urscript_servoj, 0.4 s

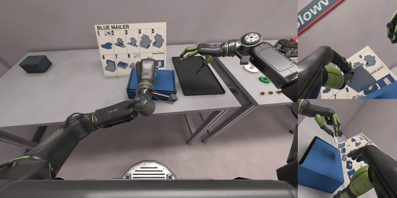R joints 77 53 -68 73 139 -65 -68, 560 -209 993, 12 49 -86, 21 84 50, 96, tips 15 -10 123, 21 103 125, 4 104 125, -12 105 122, -28 103 103. L joints 46 16 -67 118 -41 -80 67, 528 -15 1010, 88 -5 -47, -47 3 -88, 0, tips 15 -40 124, 23 -51 125, 7 -51 125, -10 -43 56, -22 -42 50. Torso joints 354. Base. Head 0 52. Camera 99 -5 1315, 61 0 -79, 0 -100 0
servoj([1.3490, 0.9195, -1.1946, 1.2673, 2.4234, -1.1354, -1.1897]) # right
rq_move(0) # right
set_thumb([0.015, -0.010, 0.123]) # right
set_index([0.021, 0.103, 0.125]) # right
set_middle([0.004, 0.104, 0.125]) # right
set_ring([-0.012, 0.105, 0.122]) # right
set_little([-0.028, 0.103, 0.103]) # right
servoj([0.8109, 0.2740, -1.1740, 2.0607, -0.7130, -1.3876, 1.1688]) # left
rq_move(255) # left
set_thumb([0.015, -0.040, 0.124]) # left
set_index([0.023, -0.051, 0.125]) # left
set_middle([0.007, -0.051, 0.125]) # left
set_ring([-0.010, -0.043, 0.056]) # left
set_little([-0.022, -0.042, 0.050]) # left
set_torso([0.354])
set_base([0.000, 0.000, 0.0000])
set_head([-0.0014, 0.9080])

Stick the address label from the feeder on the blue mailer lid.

servoj([1.3506, 0.9182, -1.1959, 1.2698, 2.4211, -1.1328, -1.1863]) # right
rq_move(1) # right
set_index([0.021, 0.105, 0.124]) # right
set_ring([-0.012, 0.104, 0.122]) # right
servoj([0.8099, 0.2781, -1.1726, 2.0636, -0.7120, -1.3859, 1.1704]) # left
set_thumb([0.017, -0.054, 0.118]) # left
set_index([0.021, -0.041, 0.121]) # left
set_middle([0.005, -0.044, 0.121]) # left
set_ring([-0.010, -0.042, 0.056]) # left
set_little([-0.021, -0.041, 0.051]) # left
set_base([0.001, -0.031, -0.0006])
